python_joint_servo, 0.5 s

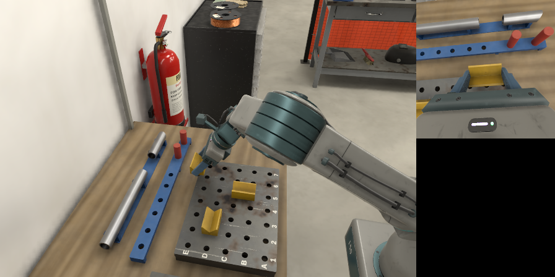R joints -10 55 -58 108 -78 -55 -105, 608 -251 943, 57 2 -82, 3 -100 -1, 70. Torso joints 567. Base. Camera 407 406 1597, 19 -75 -63, -97 -23 -2
arm.servo_j([-0.171, 0.961, -1.006, 1.880, -1.354, -0.963, -1.825])
arm.gripper.move(0.070)
torso.move(0.567)
base.move(0.000, 0.000, 0.000)

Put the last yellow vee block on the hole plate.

arm.servo_j([-0.101, 0.919, -1.018, 2.038, -1.326, -1.028, -2.029])
arm.gripper.move(0.060)
